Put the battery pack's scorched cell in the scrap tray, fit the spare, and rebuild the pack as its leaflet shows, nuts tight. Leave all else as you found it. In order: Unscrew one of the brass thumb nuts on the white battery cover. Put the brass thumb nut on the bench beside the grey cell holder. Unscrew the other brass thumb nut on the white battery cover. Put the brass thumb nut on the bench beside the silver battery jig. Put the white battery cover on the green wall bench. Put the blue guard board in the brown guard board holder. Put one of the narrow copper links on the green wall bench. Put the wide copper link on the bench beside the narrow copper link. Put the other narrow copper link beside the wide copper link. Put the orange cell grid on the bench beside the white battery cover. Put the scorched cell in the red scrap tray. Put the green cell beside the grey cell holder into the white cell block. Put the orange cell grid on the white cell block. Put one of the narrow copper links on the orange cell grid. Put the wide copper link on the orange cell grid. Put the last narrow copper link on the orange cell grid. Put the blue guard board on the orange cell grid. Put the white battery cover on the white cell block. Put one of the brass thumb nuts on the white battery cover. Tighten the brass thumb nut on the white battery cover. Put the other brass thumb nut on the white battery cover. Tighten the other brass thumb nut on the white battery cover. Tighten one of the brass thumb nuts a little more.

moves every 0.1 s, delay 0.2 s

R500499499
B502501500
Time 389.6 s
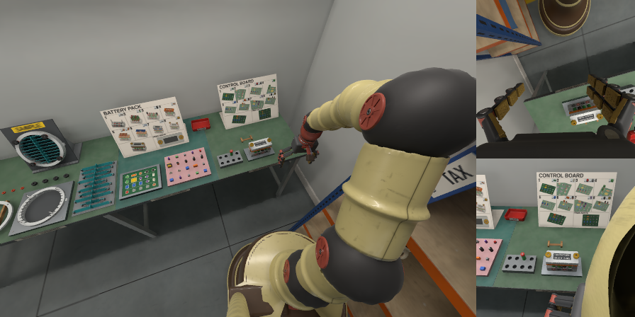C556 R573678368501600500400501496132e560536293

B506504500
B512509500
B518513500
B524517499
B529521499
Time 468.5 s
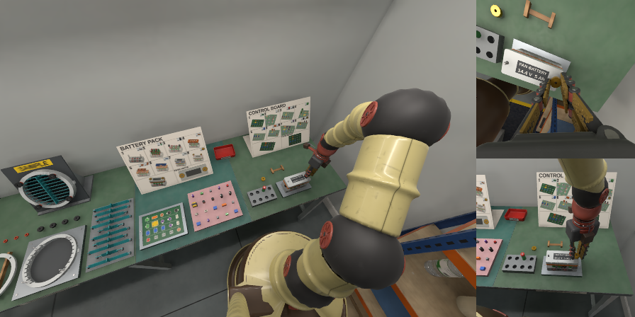C556 R600704367499600499560501580023e574552307

R499499499500446500500
R499499499500446500500
R499498499500446500500
R499498499500446500500
R499498499500446500500
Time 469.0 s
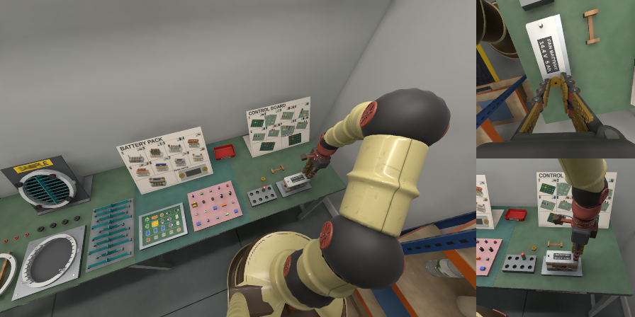C556 R599704367500600499469501595023e574552307

R499498499500446500500
R499498499500446500500
R499498499500446500500
R499498499500446500500
R499498499500445500500
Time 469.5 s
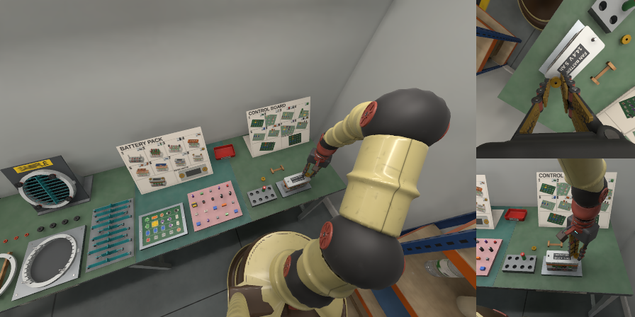C556 R599704368501600499405501531023e574552307

R499498499500445500500
R499498499500446500500
R499498499500446500500
R499499499500446500500
R499499499500446500500
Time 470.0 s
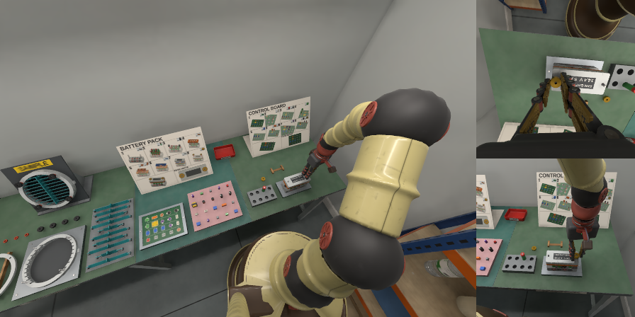C556 R598704367501600500420501440023e574552307

R499499499500446500500
R500499499500446500500
R500499499500446500500
R500499499500446500500
R500499499500446500500
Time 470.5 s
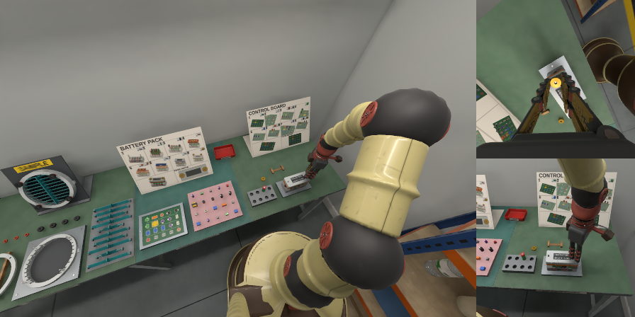C556 R598704367500600501502501400023e574552307

R500499499500447500500
R500499499500455500500
R500499499500466500500
R499499499500480500500
R499499499500491500500
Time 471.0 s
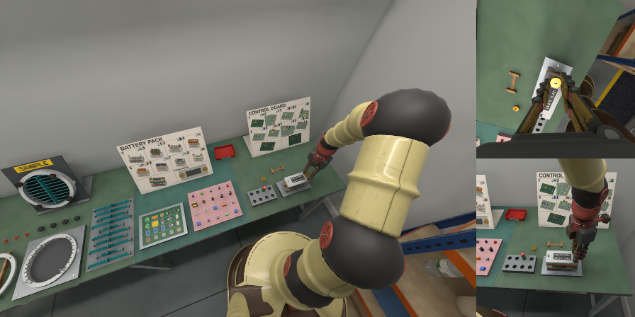C556 R598704366499600501575501434023e574552307

hold
hold
R499499499500500500514
R499499499500500500511
hold
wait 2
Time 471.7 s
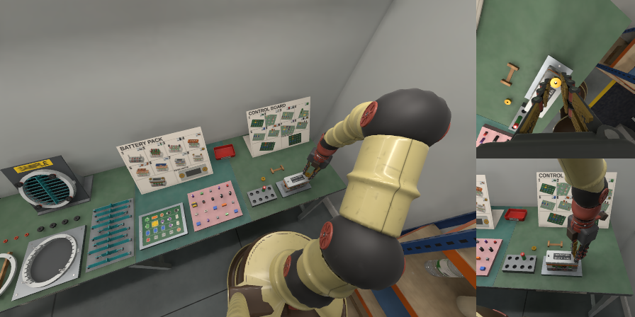C556 R598704366499600501580501440024e574552307

hold
R500498498500502499500
R500498498500512499500
R499498499500524500500
R499498500500538500500
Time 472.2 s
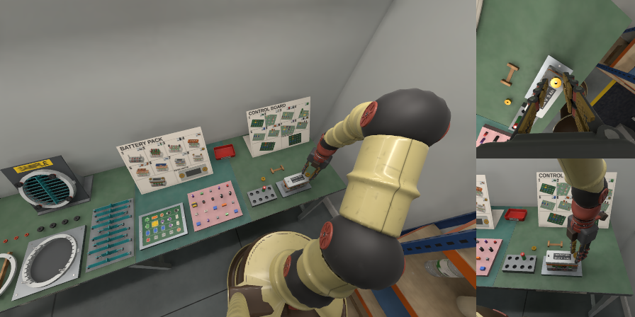C556 R598704366500600501578500438034e574552307

R499498499500548500500
R499498499500553500500
R500498499500554500500
R500499499500554500500
R500499499500554500500
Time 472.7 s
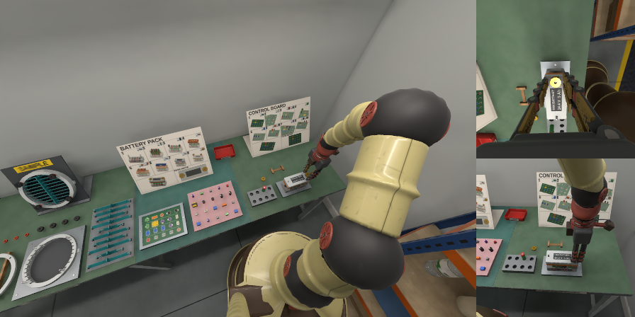C556 R598703366500600501515500401034e574552307

R499499499500554500500
R499498499500554499500
R499498499500554499500
R500498499500554500500
R500499499500554500500
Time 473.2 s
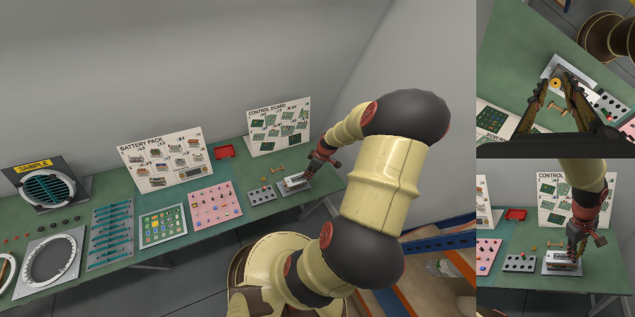C556 R598704367501600500428501430034e574552307

R500499499500554500500
R499499499500554500500
R499498499500554500500
R500498499500554500500
R500498499500554500500
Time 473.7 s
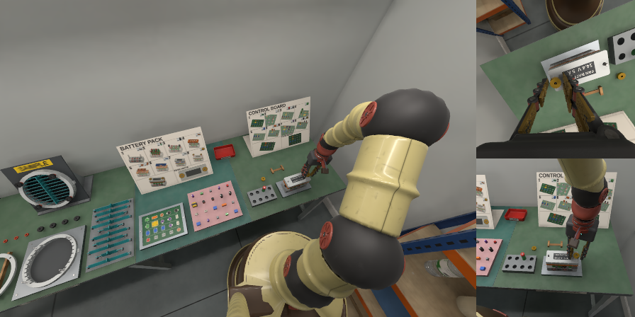C556 R598704368501600499402501518034e574552307

R500498499500554500500
R499498499500554500500
R499498499500554500500
R499498499500554499500
R500498499500554499500
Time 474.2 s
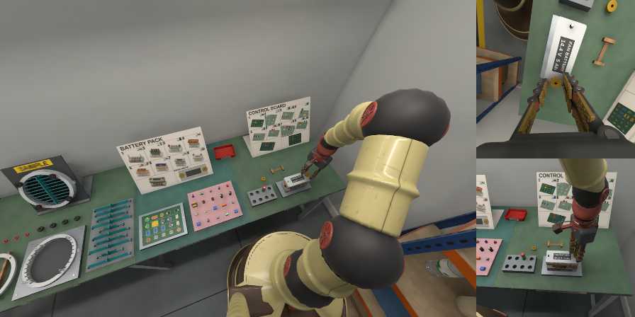C556 R599704368499600499457501590034e574552307

R499498499501554500500
R499499499501555500500
R499499499500554500500
R499499499500554500500
R499498499500554500500
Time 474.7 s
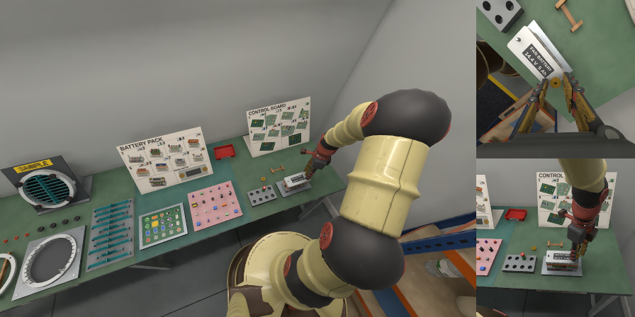C556 R599704367499600500550501587034e574552307

R500498499500554500500
R500498499500552500500
R500498499500545500500
R499498498500534500500
R499498499500520500500
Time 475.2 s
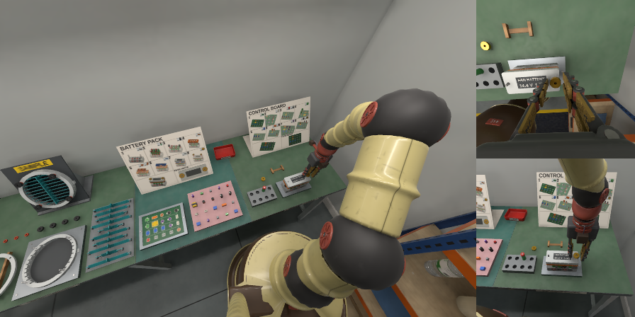C556 R599704366499600500599501512034e574552307

R499499499500508499500
hold
R499498499500500500500
hold
R500498499500500500481
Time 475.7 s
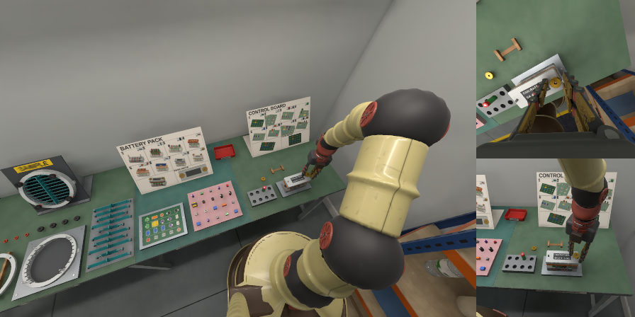C556 R599704366500600500599500488034e574552307

hold
hold
hold
hold
hold
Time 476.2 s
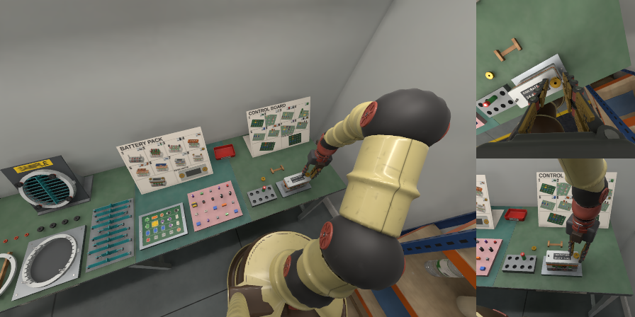C556 R599704366499600500599501487027e574552307

hold
hold
hold
hold
hold
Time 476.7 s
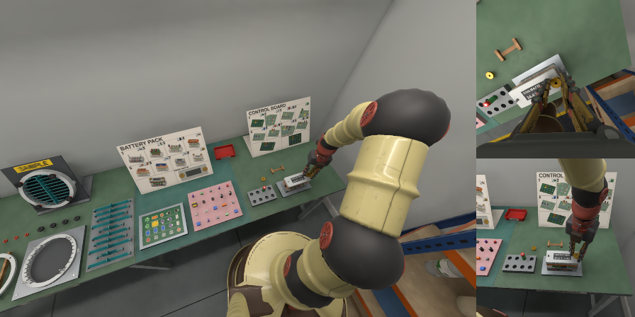C556 R599704366499600500599501487023e574552307

hold
R500498499501488500500
R500498499501475500500
R501498499500461500500
R501499499500452500500
R500499499500447500500
R500498500500446500500
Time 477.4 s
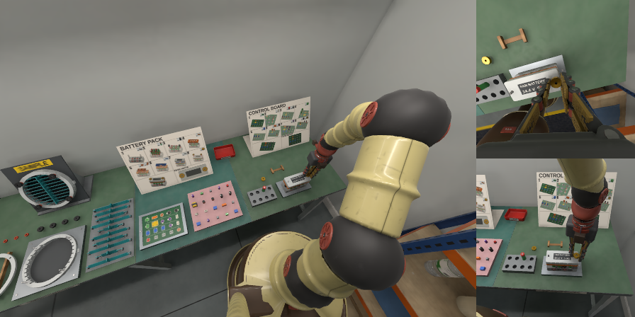C556 R599704366499600500596501527023e574552307

R500498500500446500500
R500499499500446500500
R500499499500446500500
R500499499500446500500
R500499499500446500500
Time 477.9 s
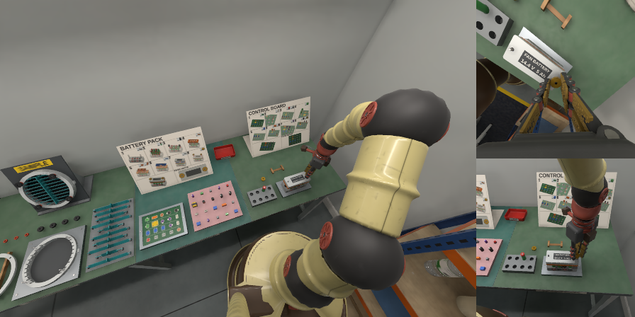C556 R600704367499600499535501594023e574552307

R500499499500446500500
R500499499500446500500
R499498499500445500500
R499499499500445500500
R499499499500446500500
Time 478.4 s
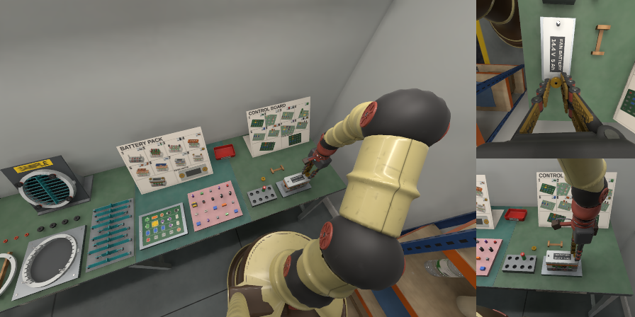C556 R599703368500600499444501583023e574552307

R499498499500446500500
R499498499500446500500
R499498499500446500500
R499498498500446500500
R499498498500446500500
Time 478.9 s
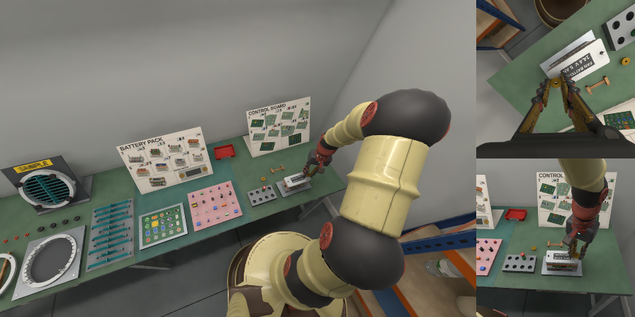C556 R598703368501600500400501502023e574552307

R499498498500446500500
R499498499500446500500
R499498499500446500500
R499498499500446500500
R500498498500446500500
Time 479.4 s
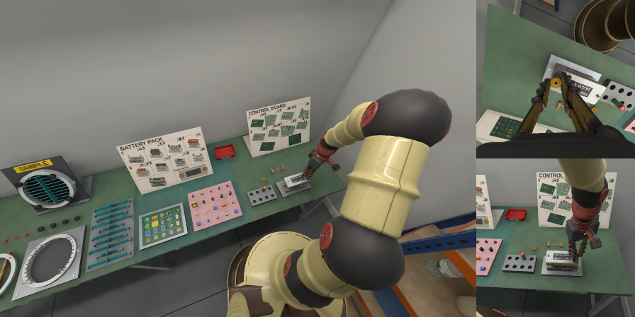C556 R598703367501600501440501420023e574552306

R500498498500445500500
R500498498500445500500
R500498499500446499500
R500498498500448499500
R500498498500455500500
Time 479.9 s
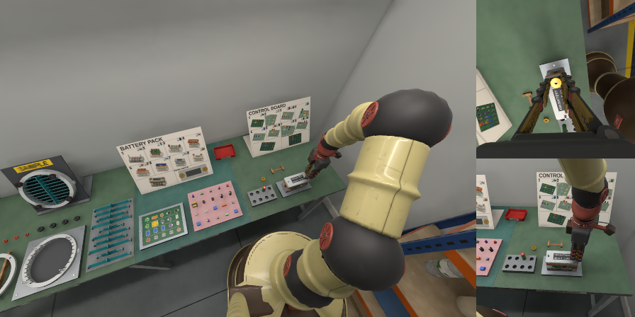C556 R598703366500600501531501405023e574552306

R500498499500466500500
R500498499500480500500
R500498499500491499500
Re502500507
hold
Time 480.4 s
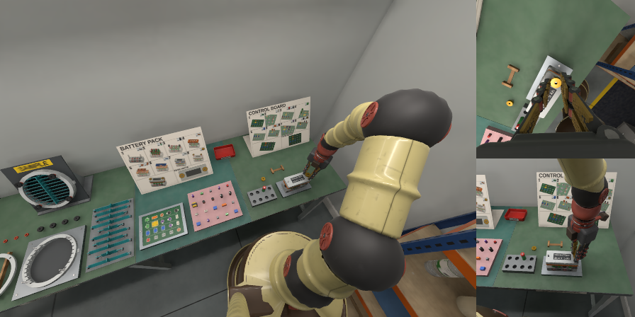C556 R598703366499600501579501439023e574552306

hold
hold
R500498499500500500514
R500498499500500500511
hold
hold
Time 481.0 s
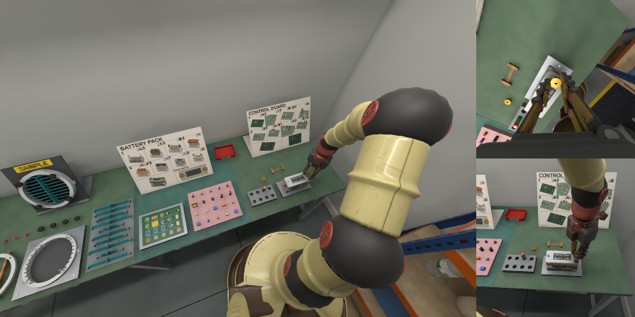C556 R598703366499600501580501440023e574551307

hold
R499499499
R499499499500507500500
R499499499500518500500
R500499499500531500500
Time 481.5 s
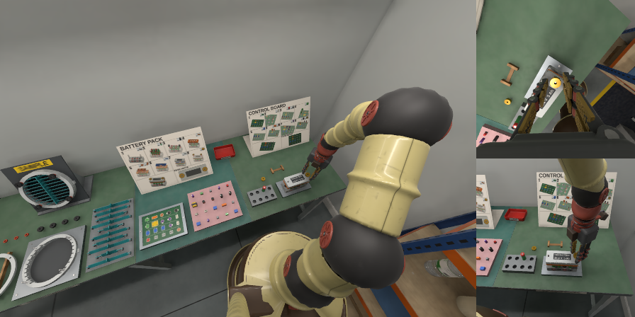C556 R598703366500600501580501440034e574551307

R500499499500543500500
R499498499500551500500
R499498500500554500500
R499498499500554500500
R500498499500554500500
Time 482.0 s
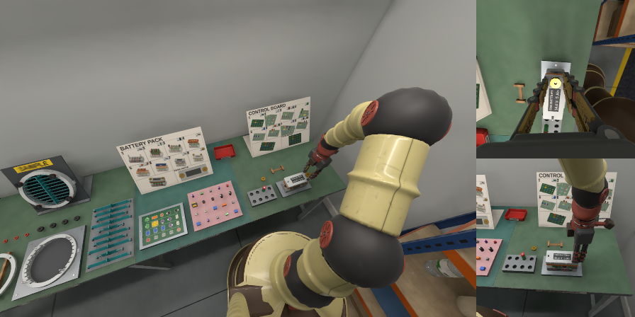C556 R598703366500600501525501403034e574551307

R499498499500554500500
R499498499500554500500
R499499499500554500500
R500499499500554500500
R500499499500554500500
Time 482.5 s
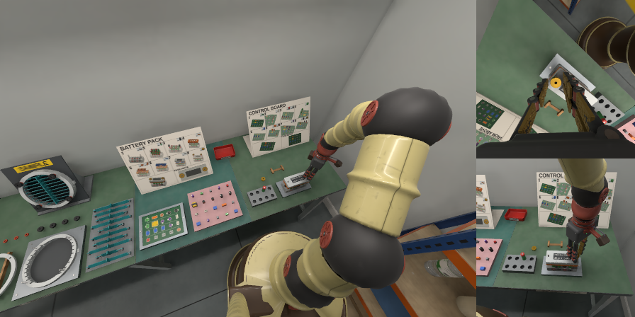C556 R598703367501600500435501424034e574551307

R499498499500554500500
R499498498500554500500
R499498498500554500500
R499498499500554500500
R499498499500554500500
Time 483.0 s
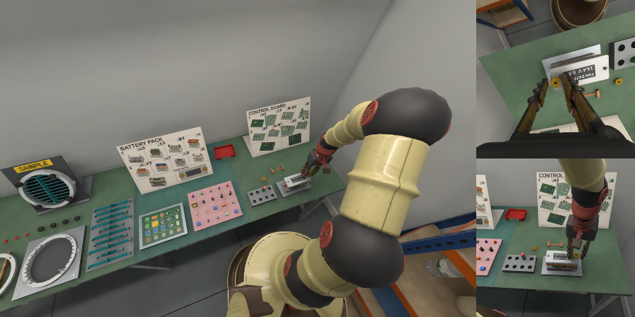C556 R598703368501600500400501508034e574551307

R500499499500554500500
R500499499500554500500
R500498499500555500500
R499498499500555500500
R499498499500554500500
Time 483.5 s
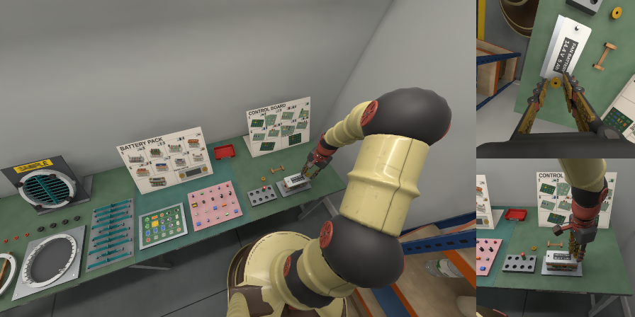C556 R599703368500600499449501586034e574552307

R499498499500554500500
R500498499500554500500
R500498499501554500500
R499499498501554500500
R499499498500554500500
